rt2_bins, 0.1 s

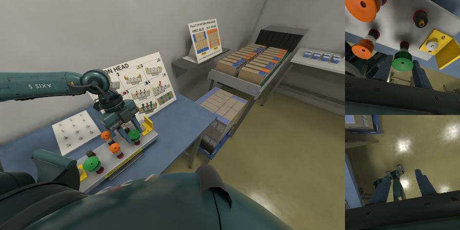R 389 -401 1160, 0 0 -100, -30 -95 0, 54. L 305 221 981, -12 -35 -93, 94 -34 1, 42. Base. Head 15 46. Camera 107 20 1338, 67 18 -72, 26 -97 0

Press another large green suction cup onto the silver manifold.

0 128 128 128 128 128 128 129 128 128 128 128 128 128 180 128 128 128 128 128
